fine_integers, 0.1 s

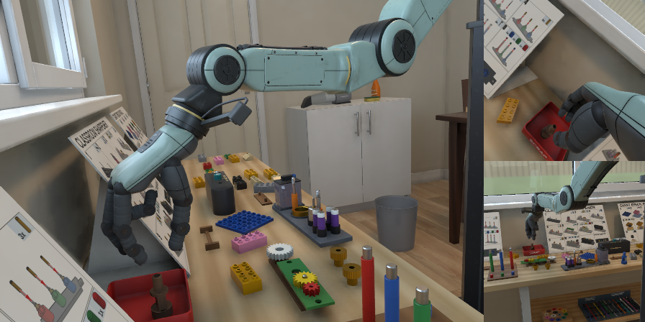R 857 40 112, 0 0 -100, 100 -3 0, 32, tips 20 31 149, 31 82 150, 8 82 150, -13 49 80. Base. Camera 955 542 325, -42 -88 -21, -89 45 -9
85700,3987,11191,22558,21860,47,3202,1969,3053,14896,3068,8167,15039,813,8163,14979,-1325,4854,8007,0,0,0

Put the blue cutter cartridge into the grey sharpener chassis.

85477,4017,11778,22577,21888,-2,3172,1994,3042,14894,3065,8173,15037,809,8136,14989,-1324,4863,8007,0,1,-1
